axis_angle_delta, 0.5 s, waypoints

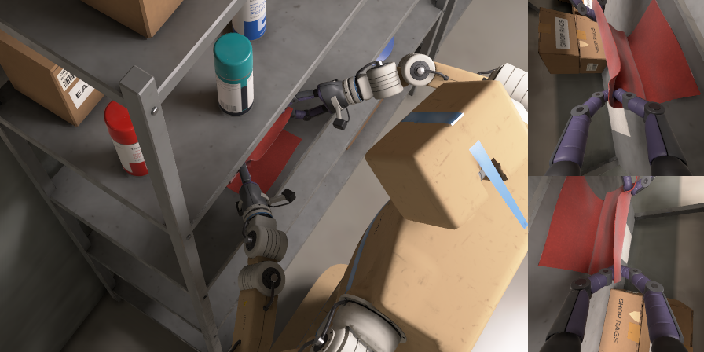R 434 -192 1056, 69 59 -42, 41 15 90, 0, tips 0 -2 146, 0 9 146. L 433 -26 1054, 67 -62 -41, -40 17 -90, 0, tips 0 6 146, 0 -8 149. Camera 8 523 2578, 23 -34 -91, -83 -56 0

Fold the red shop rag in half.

right position: 5.5 -0.7 8.7; rotation: 0.38 -0.87 -0.31 13.3; thumb: 0.0 2.5 -1.6; index: 0.0 -3.8 -2.6
left position: 5.5 -0.7 8.7; rotation: -0.37 -0.83 0.42 13.8; gripper: 0.0; thumb: 0.0 -2.6 -1.6; index: 0.0 4.2 -3.0
